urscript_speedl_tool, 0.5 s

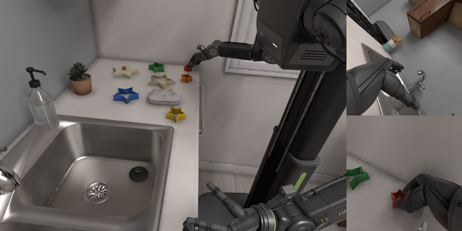R 126 526 1262, -56 83 -7, -12 0 99, 11, tips 13 23 104, 13 56 105, 5 37 58, -8 34 52, -17 33 47. L 78 399 266, -85 -17 50, 50 3 86, 81, tips 13 10 103, 18 -89 104, 3 -89 105, -11 -90 102, -24 -88 86. Base. Camera 1472, 3 58 82, 100 -5 0

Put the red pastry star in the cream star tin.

speedl(in_tool([0.130, -0.089, -0.005, 0.13, 0.00, -0.21]), a=5) # right
rq_move(255) # right
set_thumb([0.000, 0.000, 0.000]) # right
set_index([0.000, 0.000, 0.000]) # right
set_middle([0.000, 0.000, -0.006]) # right
set_ring([0.000, 0.000, -0.005]) # right
set_little([-0.001, 0.000, -0.006]) # right
speedl(in_tool([0.000, 0.000, 0.000, 0.00, 0.00, 0.00]), a=5) # left
rq_move(0) # left
set_thumb([0.000, 0.000, 0.000]) # left
set_index([0.000, 0.000, 0.000]) # left
set_middle([0.000, 0.000, 0.000]) # left
set_ring([0.000, 0.000, 0.000]) # left
set_little([0.000, 0.000, 0.000]) # left
set_base([0.000, 0.000, 0.000])
